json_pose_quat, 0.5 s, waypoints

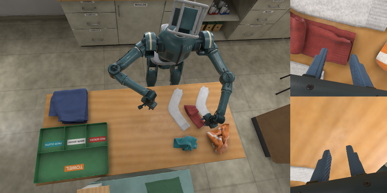R 448 -247 161, 0 0 -100, -70 -72 0, 30. L 588 214 69, -13 -7 -99, 89 43 -15, 44. Base. Camera 833 -404 1323, -37 12 -92, 11 99 8
{"right": {"position": [0.448, -0.247, 0.161], "rotation": [0.001, 0.927, -0.375, 0.002], "gripper": 0.030}, "left": {"position": [0.588, 0.214, 0.069], "rotation": [0.038, -0.530, -0.845, 0.063], "gripper": 0.044}, "base": [0.000, 0.000, 0.000]}

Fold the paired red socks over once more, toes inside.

{"left": {"position": [0.605, 0.220, 0.033], "rotation": [0.035, -0.534, -0.843, 0.058]}}
